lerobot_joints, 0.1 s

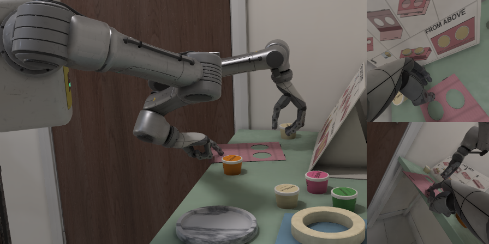R joints 76 -6 -98 80 -164 84 -68, 513 228 785, 34 5 -94, 93 13 35, 0, tips 27 85 102, 31 121 130, 5 44 71, -11 41 63. L joints 57 22 -30 58 42 -88 10, 766 215 877, -40 12 -91, -87 27 42, 28, tips 15 -28 134, 25 -73 136, 6 -73 135, -11 -74 131. Torso joints 750. Base. Camera 107 -1231 1334, 22 94 -26, 97 -25 -6
{"right_j1.pos": 76.3, "right_j2.pos": -6.0, "right_j3.pos": -97.9, "right_j4.pos": 79.6, "right_j5.pos": -163.8, "right_j6.pos": 84.4, "right_j7.pos": -68.1, "right_grip.pos": 0, "right_thumb_x.pos": 27.2, "right_thumb_y.pos": 85.3, "right_thumb_z.pos": 102.2, "right_index_x.pos": 30.9, "right_index_y.pos": 120.7, "right_index_z.pos": 130.4, "right_middle_x.pos": 5.5, "right_middle_y.pos": 44.0, "right_middle_z.pos": 70.6, "right_ring_x.pos": -10.7, "right_ring_y.pos": 41.0, "right_ring_z.pos": 62.9, "left_j1.pos": 56.6, "left_j2.pos": 21.9, "left_j3.pos": -30.1, "left_j4.pos": 58.1, "left_j5.pos": 42.4, "left_j6.pos": -88.0, "left_j7.pos": 10.1, "left_grip.pos": 27, "left_thumb_x.pos": 14.9, "left_thumb_y.pos": -28.3, "left_thumb_z.pos": 134.3, "left_index_x.pos": 25.2, "left_index_y.pos": -73.1, "left_index_z.pos": 135.5, "left_middle_x.pos": 6.4, "left_middle_y.pos": -72.8, "left_middle_z.pos": 135.2, "left_ring_x.pos": -11.2, "left_ring_y.pos": -73.7, "left_ring_z.pos": 131.3, "t1.pos": 749.7, "forward.pos": 0.0, "left.pos": 0.0, "turn_left.pos": 0.0}

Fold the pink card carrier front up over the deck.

{"right_j1.pos": 76.2, "right_j2.pos": -5.2, "right_j3.pos": -96.1, "right_j4.pos": 81.3, "right_j5.pos": -163.7, "right_j6.pos": 85.5, "right_j7.pos": -69.6, "right_grip.pos": 0, "right_thumb_x.pos": 27.4, "right_thumb_y.pos": 85.0, "right_thumb_z.pos": 102.4, "right_index_x.pos": 31.0, "right_index_y.pos": 113.8, "right_index_z.pos": 133.0, "right_middle_x.pos": 5.8, "right_middle_y.pos": 43.6, "right_middle_z.pos": 69.8, "right_ring_x.pos": -10.7, "right_ring_y.pos": 41.0, "right_ring_z.pos": 62.9, "left_j1.pos": 57.0, "left_j2.pos": 21.7, "left_j3.pos": -30.5, "left_j4.pos": 56.9, "left_j5.pos": 42.5, "left_j6.pos": -87.9, "left_j7.pos": 9.7, "left_grip.pos": 27, "left_thumb_x.pos": 14.9, "left_thumb_y.pos": -28.4, "left_thumb_z.pos": 134.8, "left_index_x.pos": 24.7, "left_index_y.pos": -72.8, "left_index_z.pos": 134.8, "left_middle_x.pos": 6.3, "left_middle_y.pos": -72.4, "left_middle_z.pos": 135.4, "left_ring_x.pos": -11.3, "left_ring_y.pos": -73.8, "left_ring_z.pos": 131.3, "t1.pos": 750.5, "forward.pos": 0.0, "left.pos": 0.0, "turn_left.pos": 0.0}
